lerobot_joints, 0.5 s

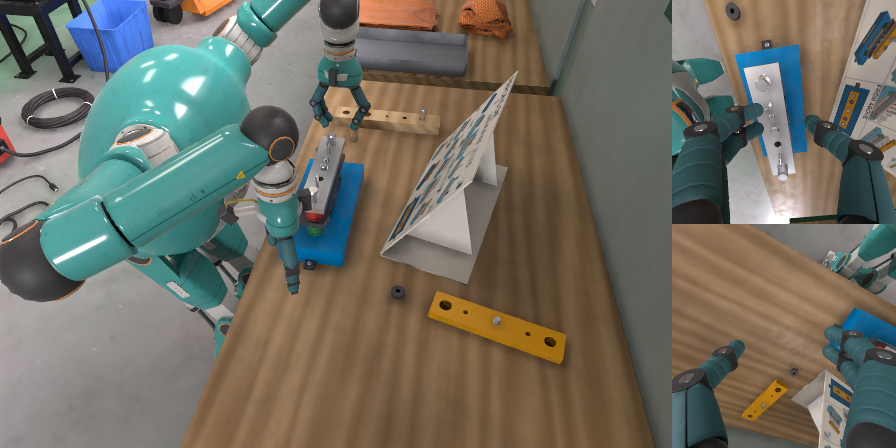R joints 131 108 -80 121 118 -103 -74, 362 -356 213, 0 0 -100, -47 88 0, 86, tips 0 -52 145, 12 51 147, -12 51 147. L joints 151 55 -92 111 -52 82 73, 371 32 221, 1 0 -100, 98 -18 0, 44, tips 0 31 146, 12 -30 146, -12 -30 146. Torso joints 406. Base. Camera 546 -815 784, -15 69 -71, 98 21 -1
{"right_j1.pos": 130.9, "right_j2.pos": 108.2, "right_j3.pos": -80.2, "right_j4.pos": 120.8, "right_j5.pos": 117.5, "right_j6.pos": -103.4, "right_j7.pos": -74.3, "right_grip.pos": 68, "right_thumb_x.pos": 0.0, "right_thumb_y.pos": -52.2, "right_thumb_z.pos": 145.3, "right_index_x.pos": 11.5, "right_index_y.pos": 50.9, "right_index_z.pos": 146.6, "right_middle_x.pos": -11.5, "right_middle_y.pos": 51.0, "right_middle_z.pos": 146.6, "left_j1.pos": 151.0, "left_j2.pos": 54.5, "left_j3.pos": -92.2, "left_j4.pos": 111.3, "left_j5.pos": -52.1, "left_j6.pos": 82.5, "left_j7.pos": 72.6, "left_grip.pos": 35, "left_thumb_x.pos": 0.0, "left_thumb_y.pos": 31.1, "left_thumb_z.pos": 145.6, "left_index_x.pos": 11.5, "left_index_y.pos": -30.1, "left_index_z.pos": 146.3, "left_middle_x.pos": -11.5, "left_middle_y.pos": -30.1, "left_middle_z.pos": 146.4, "t1.pos": 406.0, "forward.pos": 0.0, "left.pos": 0.0, "turn_left.pos": 0.0}

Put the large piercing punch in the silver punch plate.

{"right_j1.pos": 130.9, "right_j2.pos": 108.6, "right_j3.pos": -79.9, "right_j4.pos": 120.9, "right_j5.pos": 117.1, "right_j6.pos": -103.8, "right_j7.pos": -74.5, "right_grip.pos": 69, "right_thumb_x.pos": 0.0, "right_thumb_y.pos": -52.4, "right_thumb_z.pos": 145.3, "right_index_x.pos": 11.5, "right_index_y.pos": 51.2, "right_index_z.pos": 146.6, "right_middle_x.pos": -11.5, "right_middle_y.pos": 51.3, "right_middle_z.pos": 146.5, "left_j1.pos": 146.4, "left_j2.pos": 71.3, "left_j3.pos": -95.9, "left_j4.pos": 108.6, "left_j5.pos": -56.5, "left_j6.pos": 89.6, "left_j7.pos": 54.0, "left_grip.pos": 35, "left_thumb_x.pos": 0.0, "left_thumb_y.pos": 31.3, "left_thumb_z.pos": 145.5, "left_index_x.pos": 11.5, "left_index_y.pos": -30.2, "left_index_z.pos": 146.3, "left_middle_x.pos": -11.5, "left_middle_y.pos": -29.9, "left_middle_z.pos": 146.3, "t1.pos": 405.3, "forward.pos": 0.1, "left.pos": 0.1, "turn_left.pos": 0.0}
